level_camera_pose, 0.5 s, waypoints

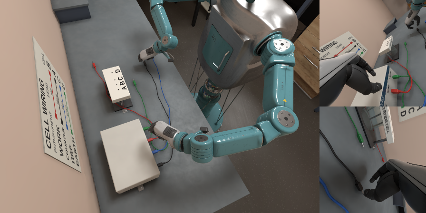R -45 784 771, -18 86 47, -93 0 -36, 13, tips 15 27 124, 15 66 126, 6 44 74. L 27 669 260, -29 94 18, 79 34 -51, 13, tips 15 -27 125, 15 -66 125, 7 -44 74. Base. Camera 1711, 5 87 50, 100 -6 0
R489696443482586547407500464013t500500500i500500500m500500500 L507667315471594518579534449013t500500500i500500500m500500500 B500500500

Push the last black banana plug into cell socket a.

R489703443482586547407500464013
